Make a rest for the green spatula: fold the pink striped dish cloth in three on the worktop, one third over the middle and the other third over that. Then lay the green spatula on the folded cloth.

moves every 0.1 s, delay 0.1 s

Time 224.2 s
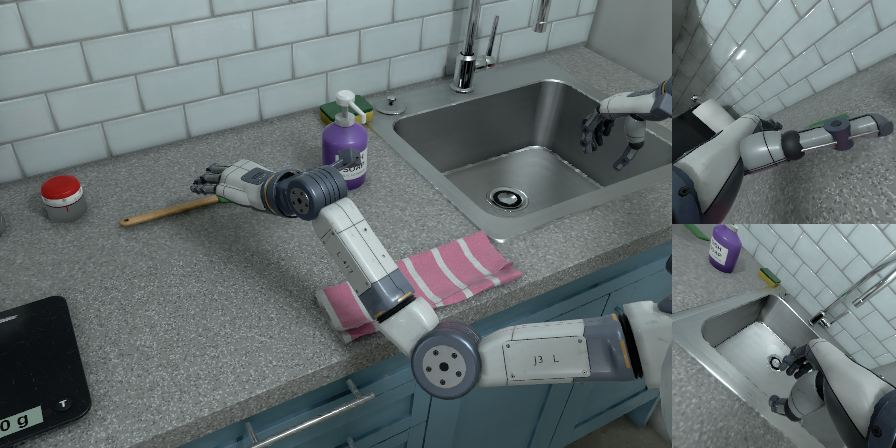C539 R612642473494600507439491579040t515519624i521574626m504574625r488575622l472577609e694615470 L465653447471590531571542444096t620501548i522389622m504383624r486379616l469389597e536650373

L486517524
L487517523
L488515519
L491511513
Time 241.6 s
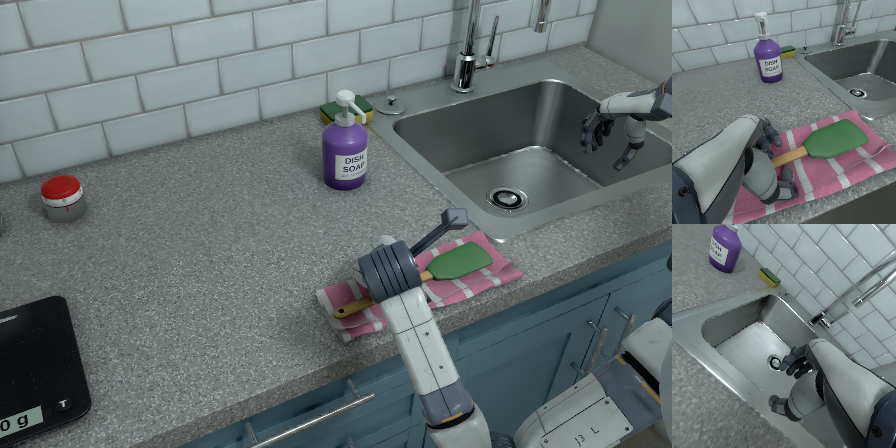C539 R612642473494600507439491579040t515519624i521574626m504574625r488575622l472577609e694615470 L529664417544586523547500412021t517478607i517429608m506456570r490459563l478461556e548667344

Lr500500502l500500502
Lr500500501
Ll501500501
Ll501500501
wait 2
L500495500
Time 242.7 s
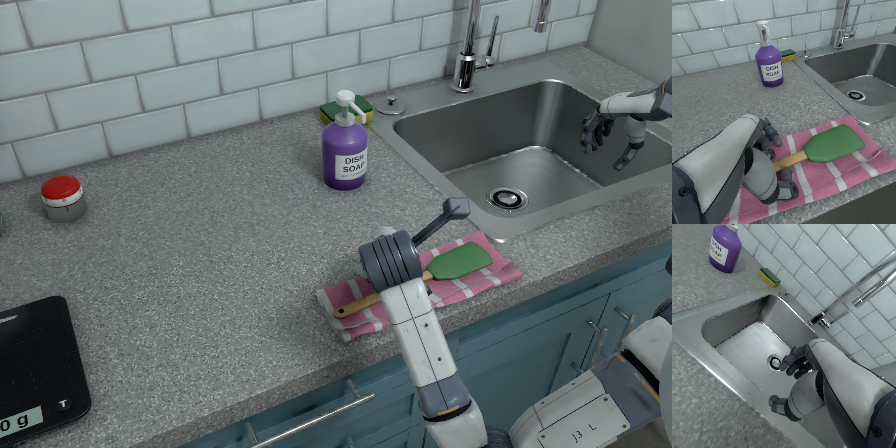C539 R612642473494600507439491579040t515519624i521574626m504574625r488575622l472577609e694615470 L529657416544587523547500412021t517478606i517429608m506456574r490460566l479461559e544662344

L487480491499498502500
L480481486498497504500e492476487
L473483480497496505500e493474485
L468483477496495505500
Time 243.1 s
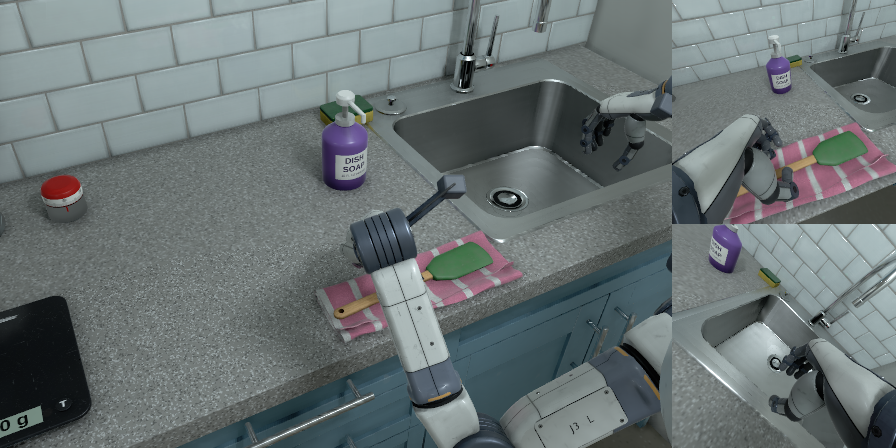C539 R612642473494600507439491579040t515519624i521574626m504574625r488575622l472577609e694615470 L522649411540589522550500413021t517478606i517429608m506456574r490460566l479461559e540653340

L467483477496495505500
L467481477497495506500
L467482477497494506500
L467482477496494506500
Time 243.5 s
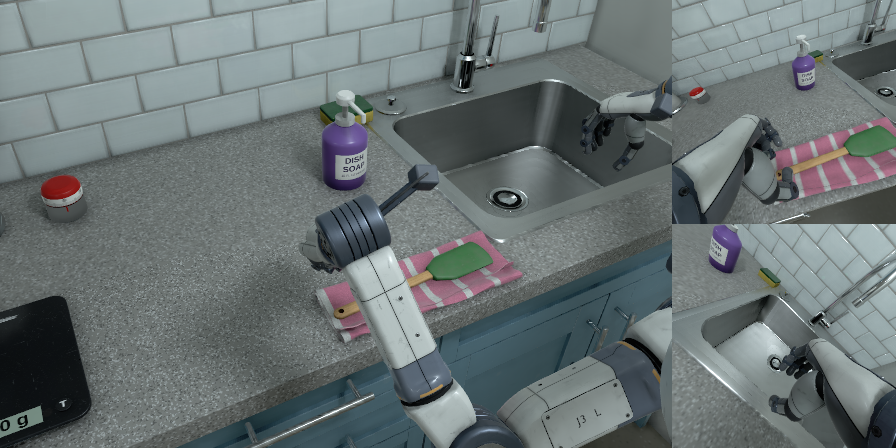C539 R612642473494600507439491579040t515519624i521574626m504574625r488575622l472577609e694615470 L507641401531593521557500418021t517478606i517429608m506456574r490460566l479461559e538642338

L468483477496495506500
L470484479496495505500
L475486483497496504500
L483491489498497504500
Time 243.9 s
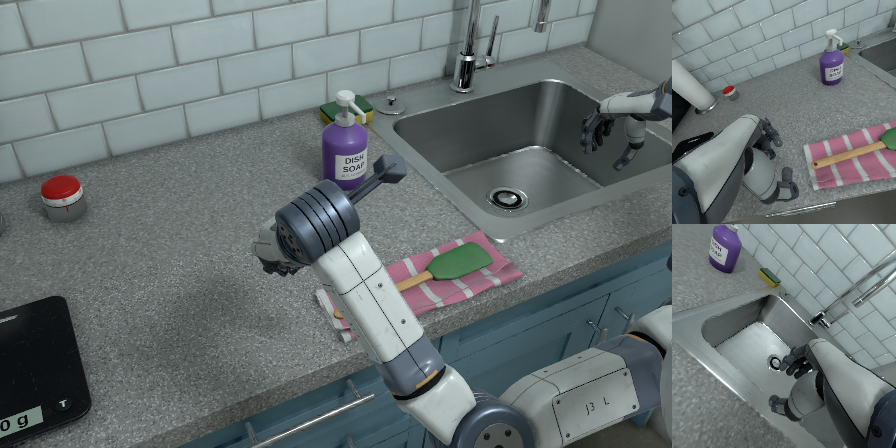C539 R612642473494600507439491579040t515519624i521574626m504574625r488575622l472577609e694615470 L494635392523596518562499422021t517478606i517429608m506456574r490460566l479461559e537633336

L493496495
hold
hold
hold
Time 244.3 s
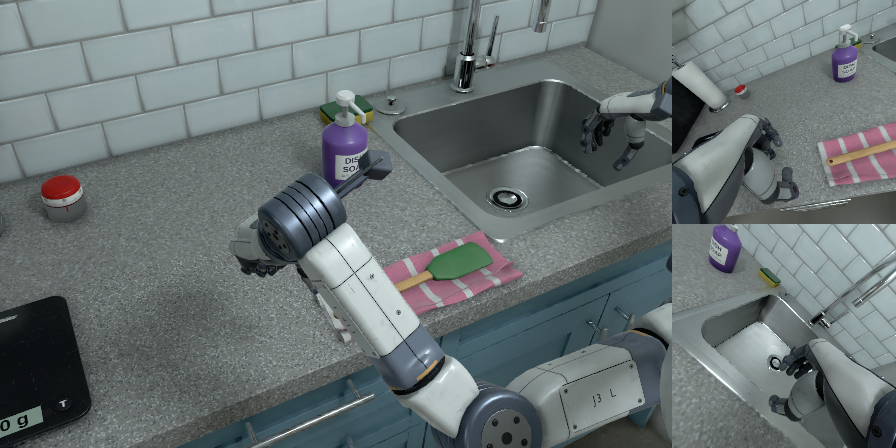C539 R612642473494600507439491579040t515519624i521574626m504574625r488575622l472577609e694615470 L490632389520597517564500423021t517478606i517429608m506456574r490460566l479461559e537629335

hold
hold
hold
hold
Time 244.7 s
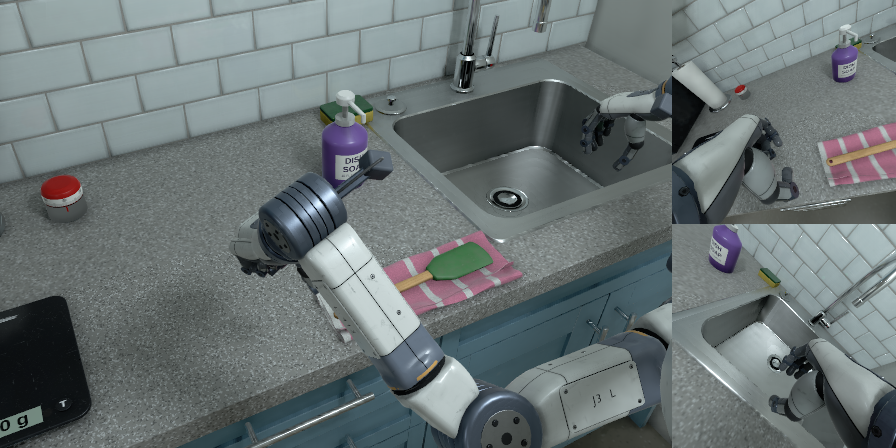C539 R612642473494600507439491579040t515519624i521574626m504574625r488575622l472577609e694615470 L490632389519597517564500423021t517478606i517429608m506456574r490460566l479461559e537629335

hold
hold
hold
hold
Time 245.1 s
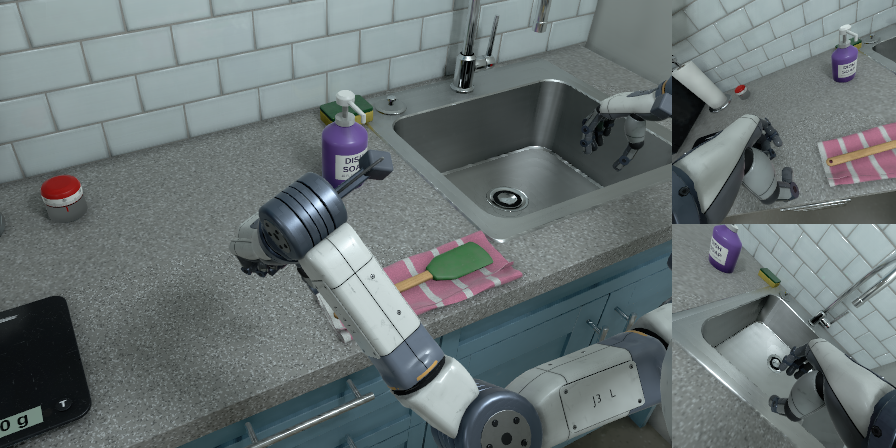C539 R612642473494600507439491579040t515519624i521574626m504574625r488575622l472577609e694615470 L490632389519597517564500423021t517478606i517429608m506456574r490460566l479461559e537629335

done
